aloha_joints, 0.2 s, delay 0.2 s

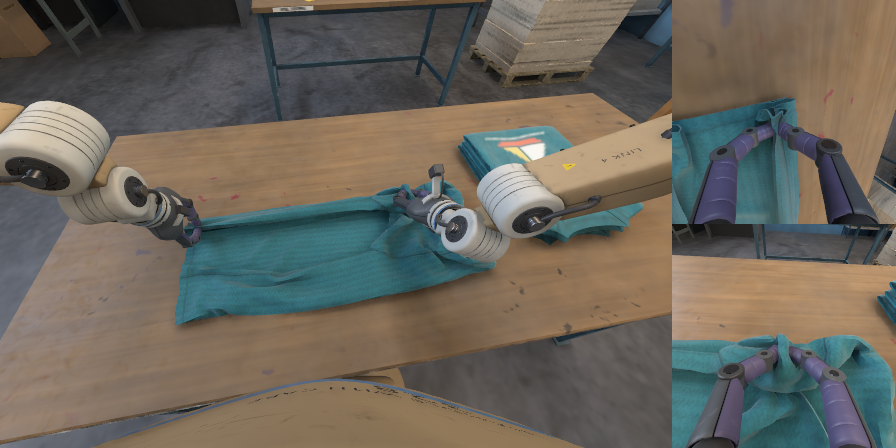R joints 101 27 -129 122 -32 -67 -118, 498 -168 52, 84 14 -53, 16 -99 0, 2, tips 0 -10 147, 0 9 147. L joints 110 44 -120 126 -68 -28 -2, 426 306 37, 46 8 -88, 87 14 47, 1, tips 0 0 144, 0 -18 144. Torso joints 422. Base. Head 0 54. Camera 102 0 482, 59 0 -81, 0 -100 0
[1.917, 0.766, -2.086, 2.201, -1.185, -0.488, -0.040, 0.00, 0.000, 0.000, 0.144, 0.000, -0.018, 0.144, 1.761, 0.472, -2.248, 2.125, -0.561, -1.170, -2.055, 0.01, 0.000, -0.010, 0.147, 0.000, 0.009, 0.147, 0.422, 0.000, 0.000, 0.000, -0.002, 0.941]

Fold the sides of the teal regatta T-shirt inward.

[1.985, 0.755, -2.031, 2.022, -1.209, -0.229, -0.191, 0.00, 0.000, -0.020, 0.132, 0.000, 0.012, 0.130, 1.837, 0.476, -2.073, 2.034, -0.843, -0.901, -1.925, 0.00, 0.000, 0.017, 0.131, 0.000, -0.027, 0.123, 0.422, 0.000, 0.000, 0.000, -0.003, 0.941]
